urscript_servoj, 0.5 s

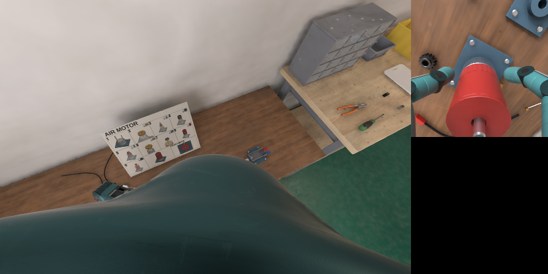R joints -82 19 54 30 -99 49, 75 348 66, 0 1 -100, 86 51 1, 71, tips 0 -44 153, 38 22 153, -38 22 152. Torso joints 843. Base. Camera 92 9 957, 44 6 -90, 14 -99 0
servoj([-1.4276, 0.3389, 0.9374, 0.5272, -1.7313, 0.8479])
rq_move(132)
set_thumb([0.000, -0.044, 0.153])
set_index([0.038, 0.022, 0.153])
set_middle([-0.038, 0.022, 0.152])
set_torso([0.843])
set_base([0.000, 0.000, 0.0000])

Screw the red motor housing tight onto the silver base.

servoj([-1.5156, 0.4607, 0.7326, 0.2246, -1.8523, 0.3264])
set_middle([-0.039, 0.022, 0.153])
set_base([0.000, 0.000, 0.0001])
